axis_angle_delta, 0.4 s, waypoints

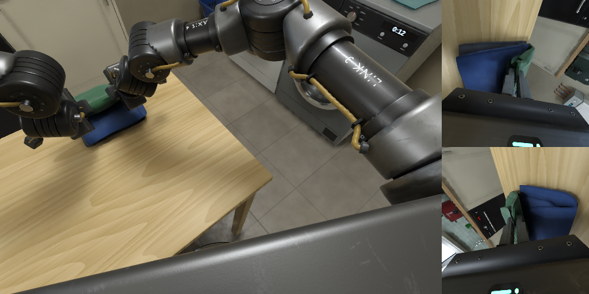R 640 181 75, 58 47 -67, -61 -30 -74, 7. L 588 280 75, 72 19 -67, 60 30 74, 7. Base. Head -12 58. Camera 118 -14 530, 52 -11 -85, -21 -98 0

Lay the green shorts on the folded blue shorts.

right position: -2.1 -1.1 -1.7; rotation: -0.59 0.81 0.03 0.8; gripper: 0.7
left position: -2.1 -1.0 -1.5; rotation: -0.47 0.88 -0.01 0.9; gripper: 0.0
base: 0.0 0.0 0.0
